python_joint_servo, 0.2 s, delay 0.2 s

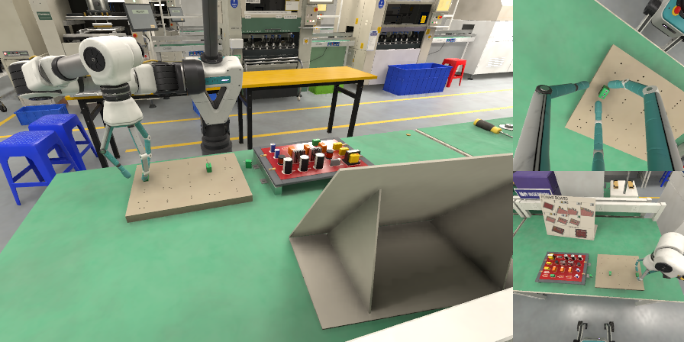R joints 128 66 -86 123 107 -103 -29, 564 -298 25, 0 0 -100, 3 100 0, 44, tips 0 -28 199, 25 14 199, -25 14 199. Torso joints 113. Base. Camera 1229 -176 398, -81 26 -53, 30 95 0
arm.servo_j([2.232, 1.155, -1.500, 2.155, 1.863, -1.791, -0.503])
arm.gripper.move(0.044)
arm.move_thumb(0.000, -0.028, 0.199)
arm.move_index(0.025, 0.014, 0.199)
arm.move_middle(-0.025, 0.014, 0.199)
torso.move(0.113)
base.move(0.000, 0.000, 0.000)

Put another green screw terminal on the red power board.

arm.servo_j([2.216, 1.161, -1.503, 2.161, 1.852, -1.775, -0.505])
arm.gripper.move(0.027)
arm.move_thumb(0.000, -0.019, 0.199)
arm.move_index(0.018, 0.011, 0.199)
arm.move_middle(-0.018, 0.010, 0.199)
